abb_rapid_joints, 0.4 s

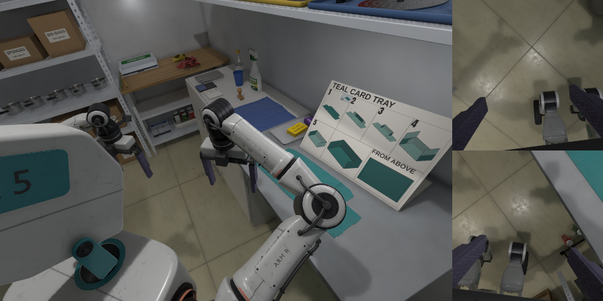R joints 111 34 -74 95 -68 115 -111, 410 -157 1008, 0 0 -100, 0 -100 0, 128. L joints 136 50 -110 103 -58 100 -125, 402 249 982, 0 0 -100, 7 -100 0, 128. Torso joints 205. Base. Camera -4 -372 1538, 68 35 -64, 34 -93 -15
T_ROB_R: MoveAbsJ [111.2,34.3,-73.8,95.5,-67.9,115.2,-111.3], vmax, fine, tool0;
T_ROB_R: g_MoveTo 128.0;
T_ROB_L: MoveAbsJ [135.8,49.9,-109.8,102.8,-58.4,99.7,-125.5], vmax, fine, tool0;
T_ROB_L: g_MoveTo 128.0;
Set_torso [205.0];
Set_base [0.0,0.0,0.0];

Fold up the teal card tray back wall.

T_ROB_R: MoveAbsJ [111.1,34.3,-73.8,95.3,-68.0,115.2,-111.5], vmax, fine, tool0;
T_ROB_L: MoveAbsJ [135.6,49.7,-109.9,102.4,-58.5,99.7,-125.6], vmax, fine, tool0;
Set_base [62.6,0.0,-0.1];
